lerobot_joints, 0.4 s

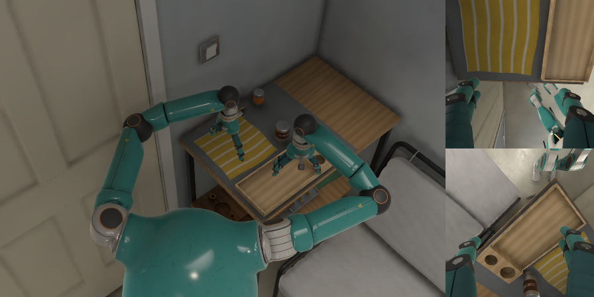R joints 68 84 -20 121 -79 109 142, 404 -315 141, 0 0 -100, -5 100 0, 126, tips 0 -74 146, 12 73 147, -12 73 147. L joints 119 25 -66 74 -85 101 -61, 490 -76 158, 0 0 -100, -74 -68 0, 126, tips 0 74 146, 12 -73 147, -12 -73 147. Torso joints 416. Base. Camera -665 -126 1604, 62 4 -79, 6 -100 1
{"right_j1.pos": 67.6, "right_j2.pos": 84.2, "right_j3.pos": -20.4, "right_j4.pos": 120.6, "right_j5.pos": -79.4, "right_j6.pos": 109.2, "right_j7.pos": 142.2, "right_grip.pos": 100, "right_thumb_x.pos": 0.0, "right_thumb_y.pos": -74.3, "right_thumb_z.pos": 145.7, "right_index_x.pos": 11.5, "right_index_y.pos": 73.0, "right_index_z.pos": 146.8, "right_middle_x.pos": -11.5, "right_middle_y.pos": 73.0, "right_middle_z.pos": 146.8, "left_j1.pos": 119.3, "left_j2.pos": 24.9, "left_j3.pos": -65.8, "left_j4.pos": 74.4, "left_j5.pos": -84.5, "left_j6.pos": 101.1, "left_j7.pos": -61.0, "left_grip.pos": 100, "left_thumb_x.pos": 0.0, "left_thumb_y.pos": 74.4, "left_thumb_z.pos": 145.6, "left_index_x.pos": 11.5, "left_index_y.pos": -73.2, "left_index_z.pos": 146.7, "left_middle_x.pos": -11.5, "left_middle_y.pos": -73.2, "left_middle_z.pos": 146.7, "t1.pos": 416.4, "forward.pos": 0.0, "left.pos": 0.0, "turn_left.pos": 0.0}

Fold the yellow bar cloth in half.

{"right_j1.pos": 76.6, "right_j2.pos": 82.3, "right_j3.pos": -31.4, "right_j4.pos": 116.4, "right_j5.pos": -80.8, "right_j6.pos": 106.9, "right_j7.pos": 129.0, "right_grip.pos": 90, "right_thumb_x.pos": 0.0, "right_thumb_y.pos": -62.1, "right_thumb_z.pos": 149.1, "right_index_x.pos": 11.5, "right_index_y.pos": 63.4, "right_index_z.pos": 149.7, "right_middle_x.pos": -11.5, "right_middle_y.pos": 63.4, "right_middle_z.pos": 149.7, "left_j1.pos": 118.7, "left_j2.pos": 25.1, "left_j3.pos": -66.1, "left_j4.pos": 74.1, "left_j5.pos": -85.0, "left_j6.pos": 100.6, "left_j7.pos": -61.7, "left_grip.pos": 90, "left_thumb_x.pos": 0.0, "left_thumb_y.pos": 62.3, "left_thumb_z.pos": 149.0, "left_index_x.pos": 11.5, "left_index_y.pos": -63.2, "left_index_z.pos": 149.6, "left_middle_x.pos": -11.5, "left_middle_y.pos": -63.2, "left_middle_z.pos": 149.6, "t1.pos": 416.8, "forward.pos": 0.0, "left.pos": 0.0, "turn_left.pos": 0.0}
